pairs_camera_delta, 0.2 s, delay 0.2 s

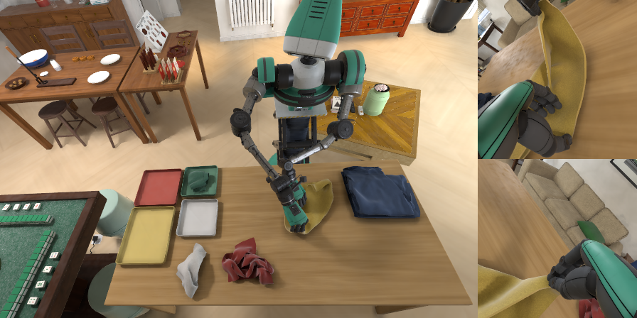R 260 287 989, 16 70 70, 47 57 -68, 0, tips 16 44 124, 22 48 124, 4 52 127, -13 47 122, -28 49 110. L 274 222 1182, 10 61 78, -46 -67 58, 44, tips 15 -17 124, 21 -76 125, 4 -76 125, -13 -76 121, -28 -78 109. Base. Camera 1108, -9 -61 -79

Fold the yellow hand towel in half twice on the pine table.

R: position x=+0 y=+1 z=+0 thumb thumb_x=+2 thumb_y=+22 thumb_z=-10 index index_x=-2 index_y=-10 index_z=-5 middle middle_x=+1 middle_y=-11 middle_z=-5 ring ring_x=+0 ring_y=+0 ring_z=+0 little little_x=+0 little_y=+0 little_z=+0 | L: position x=+1 y=+2 z=+2 rotation rx=+0.2 ry=+0.0 rz=+0.0 grip=-5 thumb thumb_x=+0 thumb_y=-4 thumb_z=+0 index index_x=+0 index_y=+4 index_z=+0 middle middle_x=+0 middle_y=+4 middle_z=+1 ring ring_x=+0 ring_y=+4 ring_z=+0 little little_x=+0 little_y=+4 little_z=+0 | base forward=+0 left=+0 turn_left=+0.0
